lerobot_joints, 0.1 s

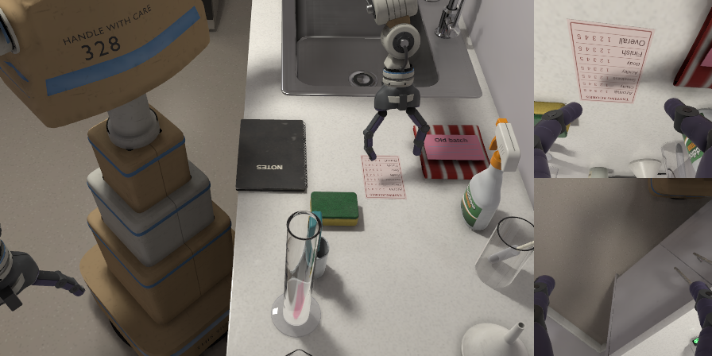R joints 130 1 135 77 54 48 103, 454 -427 1107, 0 0 -100, 0 100 0, 126, tips 0 -74 146, 0 74 147. L joints 104 40 -125 78 -41 13 9, 552 311 979, 35 -25 -91, 59 81 0, 79, tips 0 48 146, 0 -48 146. Torso joints 568. Camera 913 -405 1805, -46 44 -77, 69 72 0
{"right_j1.pos": 129.5, "right_j2.pos": 0.9, "right_j3.pos": 134.8, "right_j4.pos": 76.7, "right_j5.pos": 54.0, "right_j6.pos": 47.6, "right_j7.pos": 102.7, "right_grip.pos": 100, "right_thumb_x.pos": 0.0, "right_thumb_y.pos": -74.4, "right_thumb_z.pos": 146.1, "right_index_x.pos": 0.0, "right_index_y.pos": 73.6, "right_index_z.pos": 146.7, "left_j1.pos": 104.3, "left_j2.pos": 39.6, "left_j3.pos": -124.7, "left_j4.pos": 77.8, "left_j5.pos": -40.9, "left_j6.pos": 12.8, "left_j7.pos": 8.7, "left_grip.pos": 63, "left_thumb_x.pos": 0.0, "left_thumb_y.pos": 48.3, "left_thumb_z.pos": 146.1, "left_index_x.pos": 0.0, "left_index_y.pos": -47.7, "left_index_z.pos": 146.5, "t1.pos": 568.1}

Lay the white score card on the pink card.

{"right_j1.pos": 129.6, "right_j2.pos": 0.9, "right_j3.pos": 134.8, "right_j4.pos": 76.7, "right_j5.pos": 54.0, "right_j6.pos": 47.6, "right_j7.pos": 102.7, "right_grip.pos": 100, "right_thumb_x.pos": 0.0, "right_thumb_y.pos": -74.4, "right_thumb_z.pos": 146.1, "right_index_x.pos": 0.0, "right_index_y.pos": 73.6, "right_index_z.pos": 146.8, "left_j1.pos": 103.1, "left_j2.pos": 37.2, "left_j3.pos": -126.0, "left_j4.pos": 74.8, "left_j5.pos": -39.6, "left_j6.pos": 18.1, "left_j7.pos": 1.1, "left_grip.pos": 63, "left_thumb_x.pos": 0.0, "left_thumb_y.pos": 47.6, "left_thumb_z.pos": 146.1, "left_index_x.pos": 0.0, "left_index_y.pos": -48.0, "left_index_z.pos": 146.5, "t1.pos": 568.0}
